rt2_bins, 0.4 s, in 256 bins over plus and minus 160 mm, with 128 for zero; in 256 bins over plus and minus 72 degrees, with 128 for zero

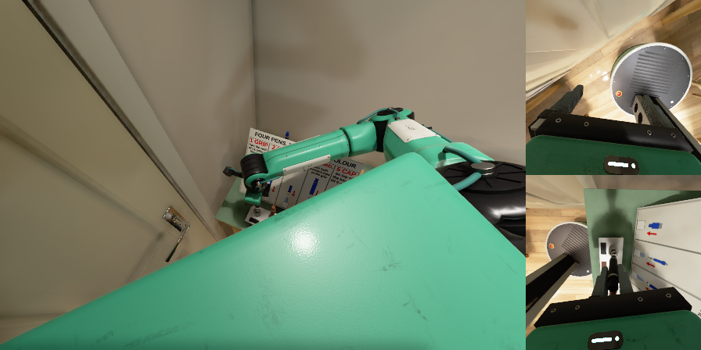R 395 -141 964, 0 0 -100, 79 -61 0, 17. L 130 289 706, 0 0 -100, 0 -100 0, 110. Base. Head -26 60. Camera 112 -29 1673, 45 -22 -87, -43 -90 0

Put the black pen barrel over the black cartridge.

0 128 128 120 128 128 128 255 128 128 128 128 128 128 0 128 128 128 128 128
